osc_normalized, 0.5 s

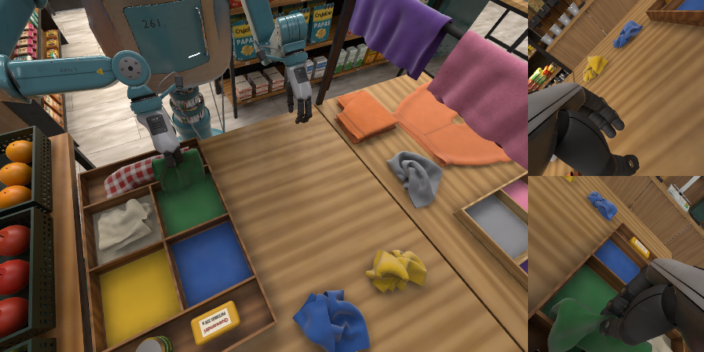R 476 -104 875, 0 0 -100, 100 0 0, 0, tips 14 36 125, 21 48 125, 2 47 125. L 442 265 871, 5 0 -100, -100 0 -5, 36, tips 15 -21 124, 21 -72 125, 4 -72 125. Base. Camera 889 -71 1379, -47 26 -85, 42 91 4

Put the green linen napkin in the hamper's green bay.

[0.118, -0.035, -0.047, 0.007, -0.011, 0.001, 0.99, 0.000, 0.000, 0.000, 0.000, 0.000, 0.000, 0.000, 0.000, 0.000, 0.000, 0.000, 0.000, 0.000, 0.000, 0.000, 0.26, 0.000, 0.000, 0.000, 0.000, 0.000, 0.000, 0.000, 0.000, 0.000, 0.000, 0.000, 0.000]
